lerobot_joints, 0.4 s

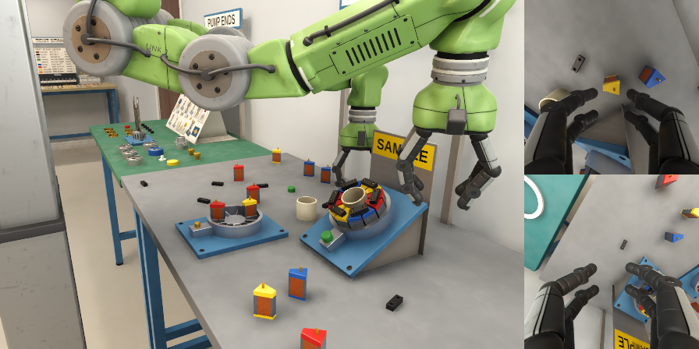R joints 45 -20 84 51 127 150 -54, 391 -462 1077, 11 9 -99, -65 76 0, 40, tips 18 -28 147, 18 28 147, -18 28 147, -18 -28 147. L joints -34 38 26 23 151 106 -41, 544 -139 955, -5 -5 -100, 75 -66 0, 40, tips 18 28 147, 18 -28 146, -18 -28 147, -18 28 147. Torso joints 848. Base. Camera -62 -785 1263, 46 83 -31, 88 -48 -1
{"right_j1.pos": 45.3, "right_j2.pos": -20.2, "right_j3.pos": 83.6, "right_j4.pos": 51.2, "right_j5.pos": 127.0, "right_j6.pos": 149.9, "right_j7.pos": -53.9, "right_grip.pos": 32, "right_thumb_x.pos": 18.4, "right_thumb_y.pos": -28.2, "right_thumb_z.pos": 146.9, "right_index_x.pos": 18.4, "right_index_y.pos": 27.9, "right_index_z.pos": 146.9, "right_middle_x.pos": -18.4, "right_middle_y.pos": 27.7, "right_middle_z.pos": 146.6, "right_ring_x.pos": -18.4, "right_ring_y.pos": -27.8, "right_ring_z.pos": 146.7, "left_j1.pos": -34.1, "left_j2.pos": 37.8, "left_j3.pos": 26.2, "left_j4.pos": 22.9, "left_j5.pos": 150.5, "left_j6.pos": 105.7, "left_j7.pos": -40.7, "left_grip.pos": 32, "left_thumb_x.pos": 18.3, "left_thumb_y.pos": 28.3, "left_thumb_z.pos": 146.8, "left_index_x.pos": 18.4, "left_index_y.pos": -27.8, "left_index_z.pos": 146.5, "left_middle_x.pos": -18.4, "left_middle_y.pos": -27.8, "left_middle_z.pos": 146.5, "left_ring_x.pos": -18.4, "left_ring_y.pos": 27.6, "left_ring_z.pos": 147.0, "t1.pos": 847.5, "forward.pos": 0.0, "left.pos": 0.0, "turn_left.pos": 0.0}

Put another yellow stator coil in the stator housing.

{"right_j1.pos": 45.3, "right_j2.pos": -20.3, "right_j3.pos": 83.7, "right_j4.pos": 51.3, "right_j5.pos": 127.0, "right_j6.pos": 150.0, "right_j7.pos": -53.9, "right_grip.pos": 32, "right_thumb_x.pos": 18.4, "right_thumb_y.pos": -28.3, "right_thumb_z.pos": 146.9, "right_index_x.pos": 18.4, "right_index_y.pos": 28.0, "right_index_z.pos": 146.9, "right_middle_x.pos": -18.4, "right_middle_y.pos": 28.3, "right_middle_z.pos": 146.5, "right_ring_x.pos": -18.4, "right_ring_y.pos": -27.8, "right_ring_z.pos": 146.7, "left_j1.pos": -34.1, "left_j2.pos": 40.3, "left_j3.pos": 20.5, "left_j4.pos": 22.2, "left_j5.pos": 152.9, "left_j6.pos": 100.6, "left_j7.pos": -38.7, "left_grip.pos": 32, "left_thumb_x.pos": 18.3, "left_thumb_y.pos": 28.3, "left_thumb_z.pos": 146.8, "left_index_x.pos": 18.4, "left_index_y.pos": -27.8, "left_index_z.pos": 146.4, "left_middle_x.pos": -18.4, "left_middle_y.pos": -28.0, "left_middle_z.pos": 146.9, "left_ring_x.pos": -18.4, "left_ring_y.pos": 27.7, "left_ring_z.pos": 147.0, "t1.pos": 847.5, "forward.pos": 0.1, "left.pos": -0.1, "turn_left.pos": 0.0}
